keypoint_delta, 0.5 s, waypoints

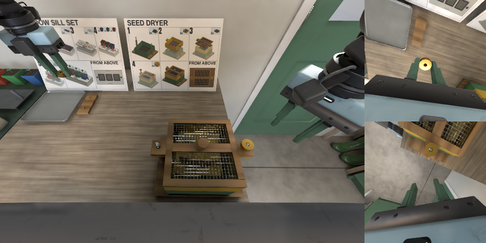R 237 243 157, 0 100 0, -57 0 82, 42. L -395 246 377, -1 100 1, 100 1 7, 29. Base. Head 0 54. Camera 449, 0 81 59, 100 0 0

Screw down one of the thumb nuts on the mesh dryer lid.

R462509486526500540474500456 L596498433474499502533500497 B500500500
